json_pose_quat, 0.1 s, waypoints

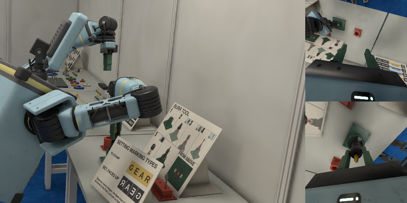R 419 -134 132, 0 0 -100, -91 -42 0, 35. L 500 88 392, -5 -16 -99, 31 94 -17, 55. Camera -438 -1363 634, 63 74 -22, 77 -63 9
{"right": {"position": [0.419, -0.134, 0.132], "rotation": [0.000, -0.842, 0.539, 0.000], "gripper": 0.035}, "left": {"position": [0.500, 0.088, 0.392], "rotation": [0.011, -0.158, -0.984, 0.082], "gripper": 0.055}}

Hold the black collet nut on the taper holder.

{"right": {"rotation": [0.000, -0.578, 0.816, 0.000], "gripper": 0.030}, "left": {"position": [0.500, 0.087, 0.391], "rotation": [0.011, -0.157, -0.984, 0.080]}}
